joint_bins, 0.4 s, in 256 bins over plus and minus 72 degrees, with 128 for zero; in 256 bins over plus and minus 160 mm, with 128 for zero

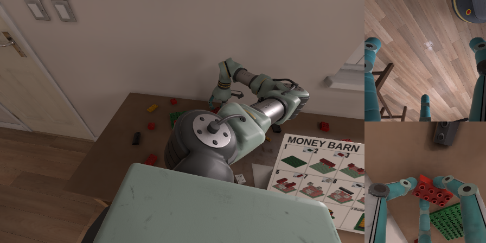R joints 107 137 -106 87 -134 102 48, -26 -712 806, 0 0 -100, 61 79 0, 32, tips 0 -24 146, 21 11 147, -22 11 147. L joints 110 38 66 113 -71 -115 -27, 50 606 1050, 0 0 -100, 0 -100 0, 142, tips 0 82 147, 71 -41 147, -71 -41 147. Torso joints 330. Base. Head -78 47. Camera 38 -79 1364, 14 -66 -73, -98 -21 0

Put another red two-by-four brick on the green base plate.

136 124 125 156 117 143 191 30 128 128 128 128 128 128 128 128 128 128 128 128 128 128 128 128 255 128 128 128 128 128 128 128 128 128 129 128 128 128 128 128
